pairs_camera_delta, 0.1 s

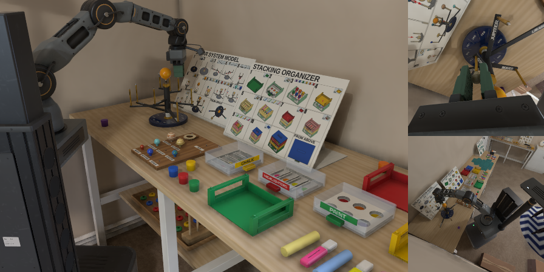R -105 -262 1541, 2 93 37, -10 37 -93, 16. Base. Camera 1285, -2 -93 -37

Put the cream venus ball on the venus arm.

position x=-1 y=+3 z=+1 grip=-5 | base forward=+0 left=+0 turn_left=+0.0
